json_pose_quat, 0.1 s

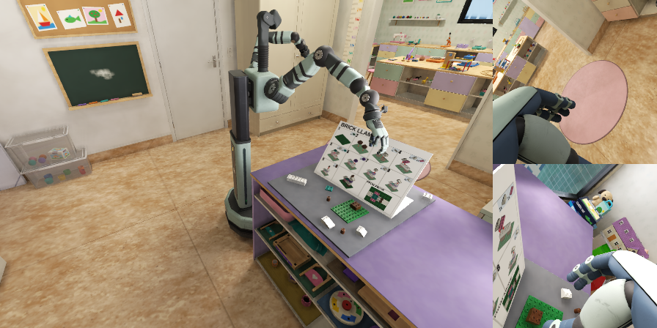R 282 -745 273, 2 0 -100, -11 -99 0, 48, tips 13 8 105, 20 69 105, 5 70 105, -9 33 55. L 525 255 378, 0 0 -100, -100 0 0, 81, tips 13 10 103, 18 -89 104, 3 -89 105, -11 -90 102. Base. Camera -443 -1400 752, 22 81 -55, 96 -28 -3
{"right": {"position": [0.282, -0.745, 0.273], "rotation": [0.001, -0.998, 0.054, -0.010], "gripper": 0.048, "thumb": [0.013, 0.008, 0.105], "index": [0.020, 0.069, 0.105], "middle": [0.005, 0.070, 0.105], "ring": [-0.009, 0.033, 0.055]}, "left": {"position": [0.525, 0.255, 0.378], "rotation": [0.000, 0.707, -0.707, -0.001], "gripper": 0.081, "thumb": [0.013, 0.010, 0.103], "index": [0.018, -0.089, 0.104], "middle": [0.003, -0.089, 0.105], "ring": [-0.011, -0.090, 0.102]}, "base": [0.000, 0.000, 0.000]}

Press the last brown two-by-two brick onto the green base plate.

{"right": {"position": [0.311, -0.720, 0.307], "rotation": [0.004, -0.994, 0.107, -0.007], "gripper": 0.049, "thumb": [0.013, 0.009, 0.105], "index": [0.020, 0.070, 0.105]}}
